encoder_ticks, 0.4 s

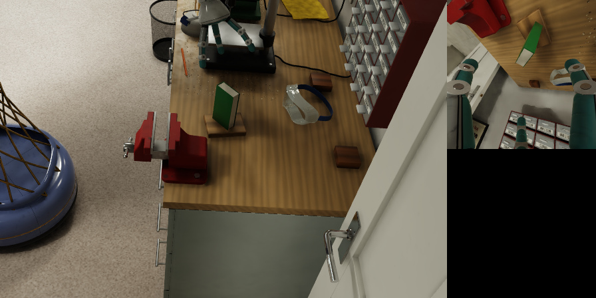R joints 16 9 -26 21 -71 -28 -54, 833 -254 255, 37 -44 -82, 77 64 0, 142, tips 0 -82 147, 71 41 147, -71 41 147. Torso joints 808. Camera 702 -1482 1161, 9 68 -72, 99 -2 11
2232,2151,1756,2285,1246,1727,1435,142,0,-82,147,71,41,147,-71,41,147,808

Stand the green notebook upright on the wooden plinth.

done
